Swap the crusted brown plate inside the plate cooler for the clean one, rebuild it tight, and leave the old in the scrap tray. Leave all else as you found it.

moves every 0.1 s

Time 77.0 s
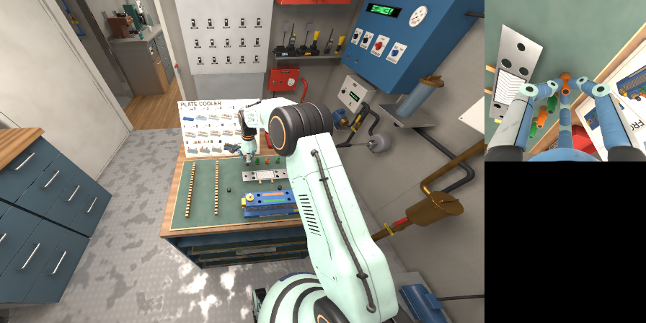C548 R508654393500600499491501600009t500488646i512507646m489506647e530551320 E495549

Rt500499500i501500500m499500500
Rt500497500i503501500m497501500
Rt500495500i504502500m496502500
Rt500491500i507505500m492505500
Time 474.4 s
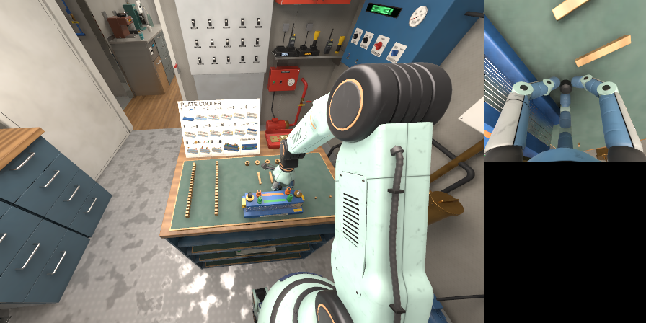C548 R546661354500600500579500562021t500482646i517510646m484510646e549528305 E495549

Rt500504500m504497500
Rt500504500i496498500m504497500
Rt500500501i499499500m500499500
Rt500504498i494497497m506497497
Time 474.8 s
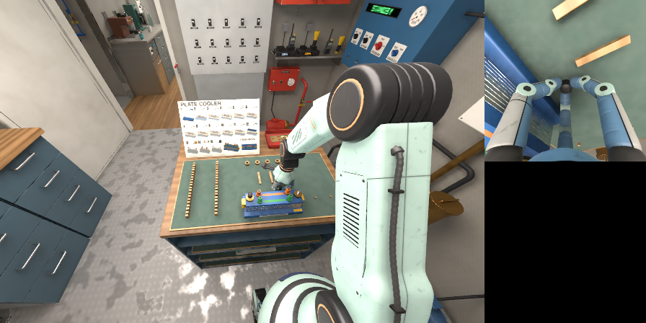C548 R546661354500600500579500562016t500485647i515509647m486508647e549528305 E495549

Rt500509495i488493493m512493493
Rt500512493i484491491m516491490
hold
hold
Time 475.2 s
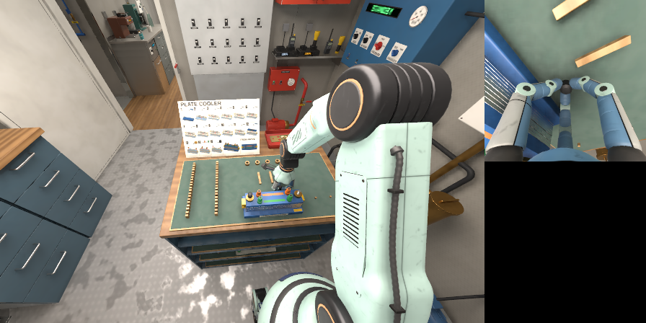C548 R546661354500600500579500562013t500486645i514508646m488507646e549528305 E495549

R500484500i486491492
R500468500m514492492
R500459500
R500457500
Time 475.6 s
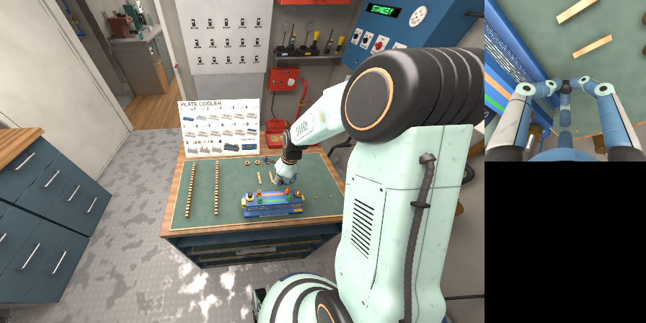C548 R546650354500600500579500562013t500486645i514508646m488507646e549522297 E495549

R500457500499499500500
R501459498499497500500
R505467492499489500500
R509475486500480500500
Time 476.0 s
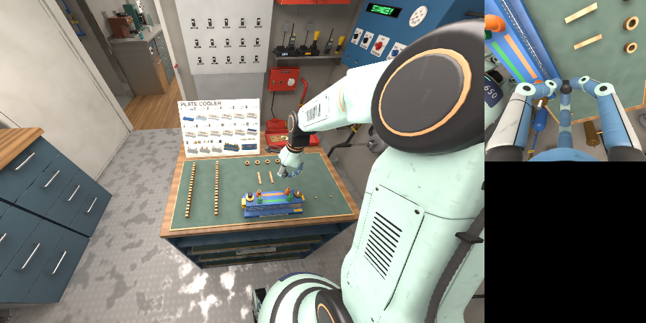C548 R547631352500600500571500571013t500486645i514508646m488507646e550515286 E495549

R513486478500468500500
R517494471499458500500
R519498468499453500500
R519501469499454500500
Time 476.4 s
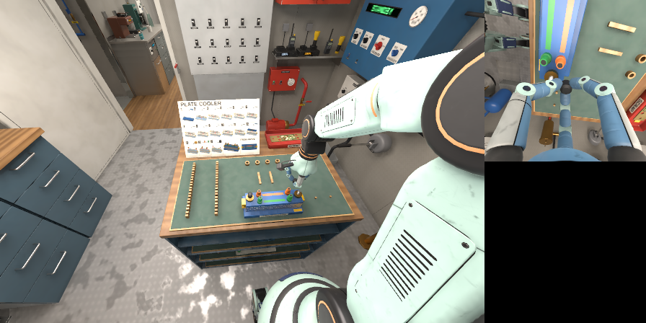C548 R554629339499600500516500599013t500486645i514508646m488507646e553511275 E495549

R513507478499467500500
R507511488499482499500
R503509496500493499500
R500503499500498500500i486490491
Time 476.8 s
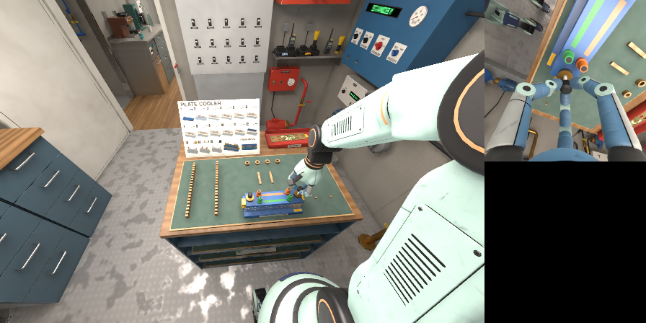C548 R557632334500600499491501600013t500486645i514508646m488507646e554510272 E495549

hold
R500500500
hold
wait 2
R501500499
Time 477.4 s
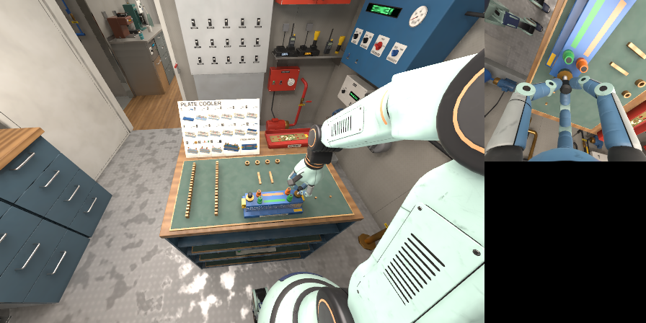C548 R557632334500600499491501600013t500486646i514508646m488507645e554510273 E495549

R501501499
R501503500
R500504500
R500504500
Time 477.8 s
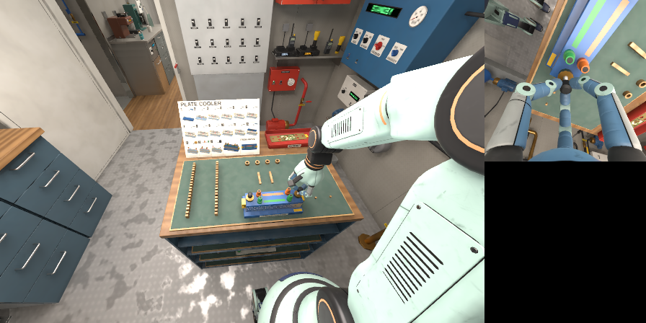C548 R558633334500600499491501600013t500486646i514508646m488507645e554510273 E495549

R500504499
R500503499
hold
hold
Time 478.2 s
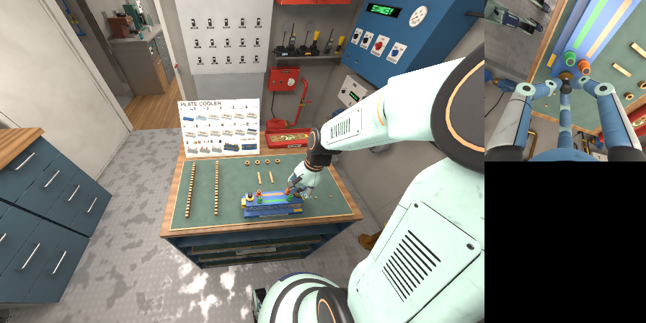C548 R558634334500600499491501600013t500486646i514508646m488507645e554510274 E495549

R500503500
R500505500
R500506500
R500505500
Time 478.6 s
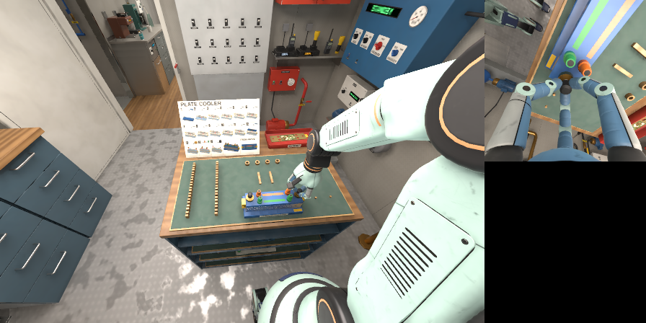C548 R558636334500600499491501600013t500486645i514508645m488507645e554511275 E495549

R500506500
R500507500m514494493
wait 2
R500503500
R500501500
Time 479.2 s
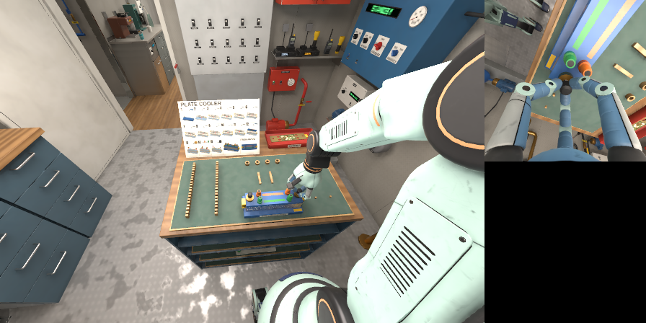C548 R558636334500600499491501600013t500486645i514508645m488507645e554511276 E495549

R500499500
R500498500
R500498500
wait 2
Rt500506497i493495496m507496496
Rt500501500i499500500m501500500
Rt500498500i502501500m498501500
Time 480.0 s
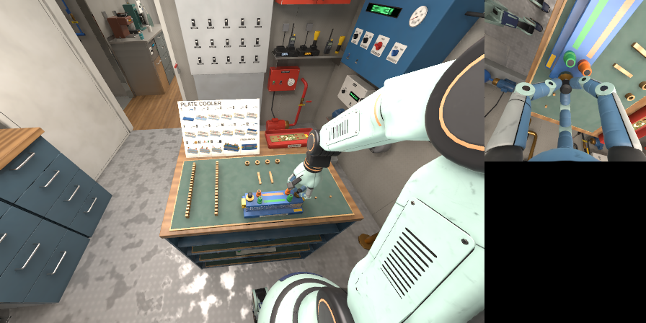C548 R558636334500600499491501600015t500485646i515508646m487507646e554511275 E495549

Rt500496500i503502500m497502500
Rt500491500i507504500m492505500
Rt500491500i507504500m492505500
Rt500494501i505503501
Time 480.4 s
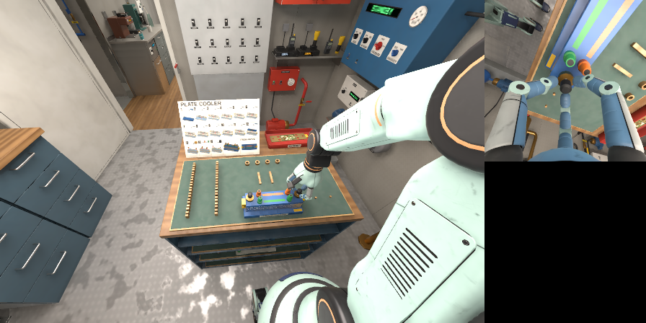C548 R558636334500600499491501600030t500477646i520512646m481511646e554511275 E495549

hold
hold
hold
Rt500505500i496498500m503498501
hold
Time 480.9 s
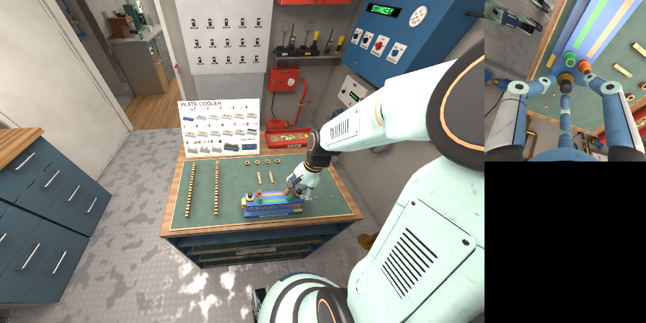C548 R558636334500600499491501600032t500477647i521512647m479512647e554511275 E495549

Rt500506500i496497500m504498500
Rt500505500i496497500m505497500
Rt500505500i496498500m505497500
Rt500505500i495498500m504497500
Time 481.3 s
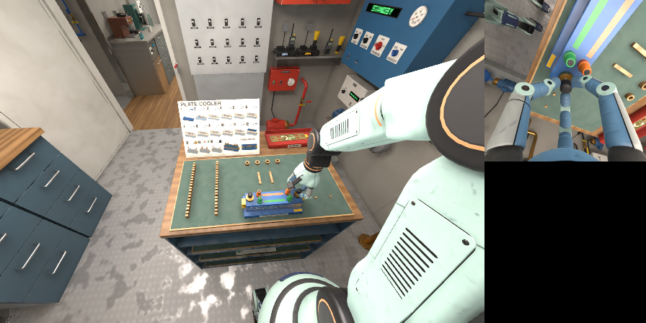C548 R558636334500600499491501600020t500484647i516509647m484509647e554511275 E495549

Rt500505500i495498500m505497500
Rt500501500i495497500m505497500
Ri500500499m505497499
Rt500506497i493496496m506496496
Rt500512495i487492493m511493493
Rt500512495m511494493
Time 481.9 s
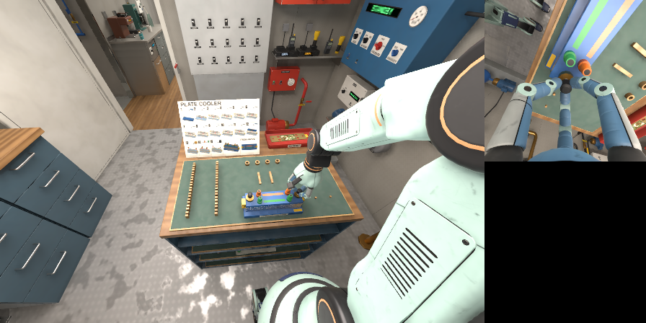C548 R558636334500600499491501600013t500486647i514508647m488507647e554511275 E495549

hold
Rt500510495
R500499500i488492493
R500498500
hold
Rt500511494i486491492m512492492
Rt500513494i485490491m514491492
Rt500514493i483489490m515491491
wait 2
Rt500507497i491494496m508495496
Rt500501500i500500501m501500500
Rt500498500i502501500m498501500
Rt500496499i503502499m497502499
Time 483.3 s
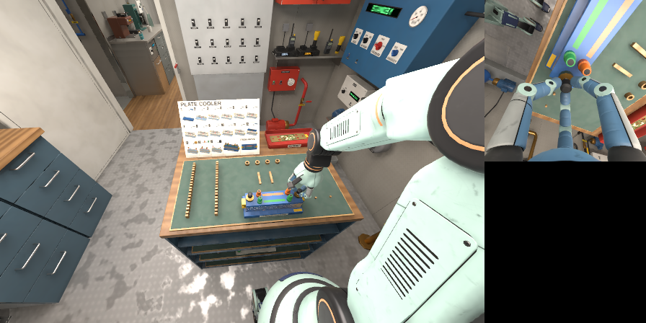C548 R558635334500600499491501600016t500485648i515509648m486508647e554510275 E495549

Rt500489499i508505499m491505499
Rt500489499i509505499m491505500
Rt500493500i505503500
Rt500498500
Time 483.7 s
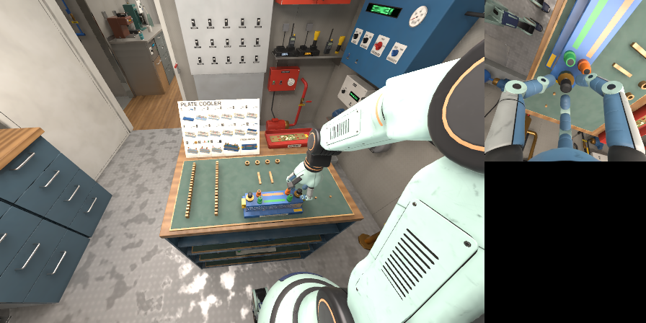C548 R558635334500600499491501600037t500473646i523514647m477513647e554510275 E495549

Ri500499500m499500500
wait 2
R499487500t500493500i506503500m494504500
R498474500
R493468498t500495500m495503500
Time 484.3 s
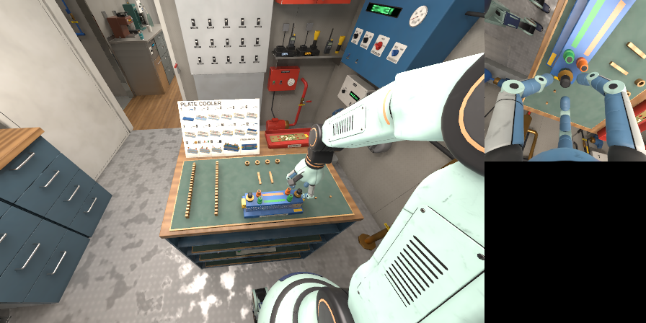C548 R557629334500600499491501600046t500468647i527515647m473516647e553509270 E495549

R487469497
R479468496
R473469494
R474473494
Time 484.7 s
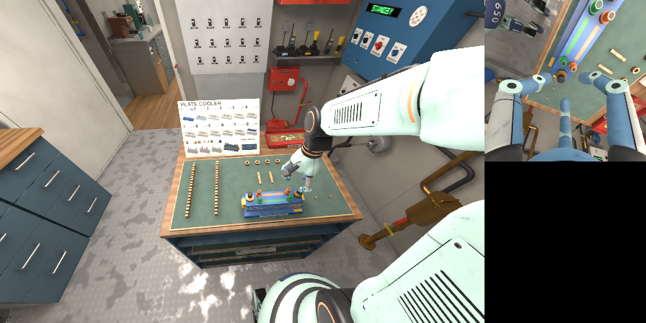C548 R550617332500600500491500600050t500467647i529516647m471517647e552506260 E495549

R480480495
R489489498
R497497500
hold
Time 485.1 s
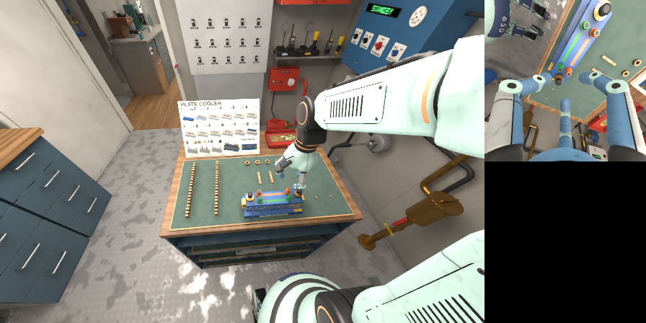C548 R543610331500600499491501600050t500467647i529516647m471517647e552506256 E495549

hold
hold
hold
hold
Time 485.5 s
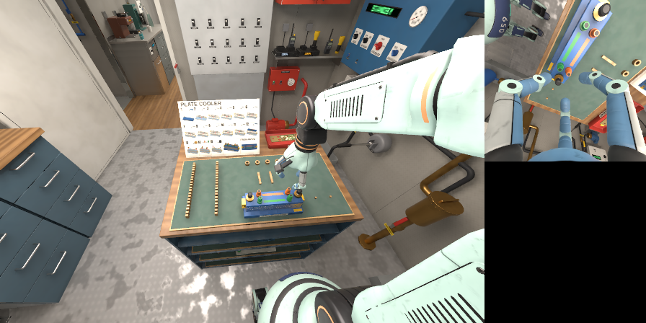C548 R543610331500600499491501600050t500467647i529516647m471517647e552506256 E495549

hold
hold
hold
hold
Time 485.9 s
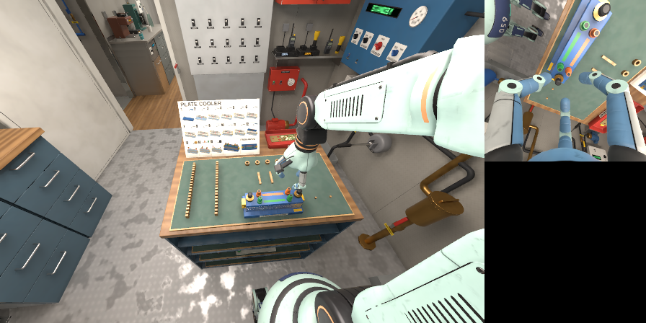C548 R543610331500600499491501600050t500467647i529516647m471517647e552506256 E495549

done
